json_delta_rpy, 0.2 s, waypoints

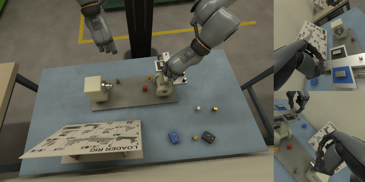R 497 -170 320, 0 0 -100, 97 26 0, 10, tips 17 28 108, 25 62 109, 6 45 64, -14 43 56. L 617 66 277, 0 -5 -100, -40 92 -4, 8, tips 16 -29 123, 25 -62 124, 6 -45 64, -13 -42 57. Base. Camera 881 -75 752, -40 -1 -92, 10 99 -5

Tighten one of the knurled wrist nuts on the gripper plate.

{"right": {"position": {"x": -0.8, "y": -0.3, "z": -0.2}, "rotation": {"roll": -0.3, "pitch": -0.1, "yaw": -0.3}, "grip": 0.00, "thumb": {"thumb_x": 0.9, "thumb_y": 4.8, "thumb_z": -1.8}, "index": {"index_x": 0.0, "index_y": -5.3, "index_z": -2.4}, "middle": {"middle_x": 0.0, "middle_y": 0.1, "middle_z": 0.0}, "ring": {"ring_x": 0.2, "ring_y": -0.4, "ring_z": 0.4}}, "left": {"position": {"x": -0.2, "y": -0.1, "z": 0.0}, "rotation": {"roll": 0.0, "pitch": 0.0, "yaw": -4.0}, "grip": 0.00, "thumb": {"thumb_x": 4.7, "thumb_y": -26.6, "thumb_z": -9.7}, "index": {"index_x": -1.9, "index_y": 25.1, "index_z": -11.5}, "middle": {"middle_x": 0.0, "middle_y": 0.0, "middle_z": -0.1}, "ring": {"ring_x": 0.2, "ring_y": 0.8, "ring_z": 0.4}}}
